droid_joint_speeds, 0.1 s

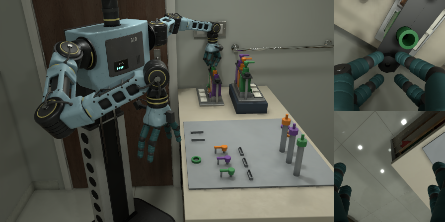R joints 56 45 -44 104 70 -114 -44, 470 -231 247, 0 0 -100, 0 100 0, 112, tips 19 -66 131, 19 66 131, -19 66 131, -19 -66 131. L joints 87 120 -104 53 102 -77 1, 39 775 172, 0 0 -100, -35 -94 1, 14, tips 18 15 131, 19 -15 131, -19 -15 131, -19 15 131. Torso joints 787. Base. Camera 983 -803 720, -58 69 -43, 78 63 -4

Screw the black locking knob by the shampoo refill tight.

[0.00, 0.00, 0.00, 0.00, 0.00, 0.00, 0.00, 0.00, 0.000, 0.000, 0.000, 0.000, 0.000, 0.000, 0.000, 0.000, 0.000, 0.000, 0.000, 0.000, -0.07, -0.05, -0.02, -0.08, 0.10, 0.00, 1.83, 0.87, 0.000, 0.000, 0.000, 0.000, 0.000, 0.000, 0.000, 0.000, 0.000, 0.000, 0.000, 0.000, 0.000, 0.000, 0.000, 0.00]
